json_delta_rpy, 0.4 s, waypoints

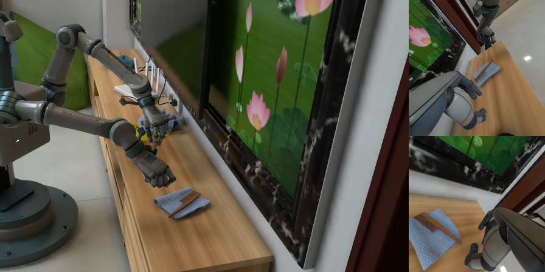R 752 -71 492, 11 14 -98, 99 -9 10, 16, tips 17 23 104, 17 72 105, 6 36 87, -9 31 78, -18 32 70. L 586 179 504, 10 -5 -99, -89 44 -11, 29, tips 15 -26 122, 23 -69 123, 6 -70 123, -9 -31 79, -18 -32 70. Camera 1298 -1118 1256, -33 84 -44, 91 40 8

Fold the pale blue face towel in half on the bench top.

{"right": {"position": {"x": -7.4, "y": -15.3, "z": 9.7}, "rotation": {"roll": -1.5, "pitch": 1.9, "yaw": 1.1}, "grip": 0.18, "thumb": {"thumb_x": 0.1, "thumb_y": -0.7, "thumb_z": 0.7}, "index": {"index_x": -0.2, "index_y": 0.0, "index_z": -0.1}, "middle": {"middle_x": -0.3, "middle_y": 0.3, "middle_z": -0.2}, "ring": {"ring_x": -0.1, "ring_y": 0.0, "ring_z": -1.6}, "little": {"little_x": 0.3, "little_y": 0.2, "little_z": 0.6}}, "left": {"position": {"x": 0.1, "y": -0.1, "z": 0.1}, "thumb": {"thumb_x": 0.0, "thumb_y": -0.1, "thumb_z": 0.0}, "index": {"index_x": -0.1, "index_y": 0.5, "index_z": -0.1}, "middle": {"middle_x": 0.0, "middle_y": -0.6, "middle_z": -0.3}, "ring": {"ring_x": -0.2, "ring_y": 0.0, "ring_z": -1.4}, "little": {"little_x": 0.1, "little_y": -0.2, "little_z": 0.8}}}
